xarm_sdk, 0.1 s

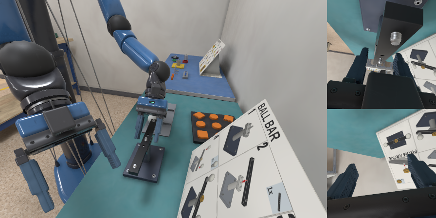R 558 -439 200, 68 -32 -66, 41 91 -2, 94. L 563 -217 107, 12 -69 -72, 99 17 0, 50. Base. Camera 717 -539 435, -27 81 -53, 93 35 6
right.set_servo_cartesian([557.7, -439.4, 199.6, -178.5, 48.4, 157.1])
right.set_gripper_position(850)
left.set_servo_cartesian([562.8, -217.5, 107.1, 179.9, 44.3, 99.8])
left.set_gripper_position(449)
base.move(0.0, 0.0, 0.0)

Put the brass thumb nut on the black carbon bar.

right.set_servo_cartesian([557.2, -436.4, 198.9, -177.9, 48.3, 157.8])
left.set_servo_cartesian([562.3, -215.0, 109.4, 179.8, 44.2, 99.8])
base.move(-0.1, 0.0, 0.0)
